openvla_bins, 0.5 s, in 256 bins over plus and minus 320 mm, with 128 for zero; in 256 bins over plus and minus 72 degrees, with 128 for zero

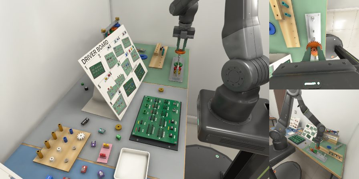R 265 -235 1017, -1 79 62, 97 15 -18, 22. Camera 1372, 1 -79 -62

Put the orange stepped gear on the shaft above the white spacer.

130 132 137 127 130 129 0
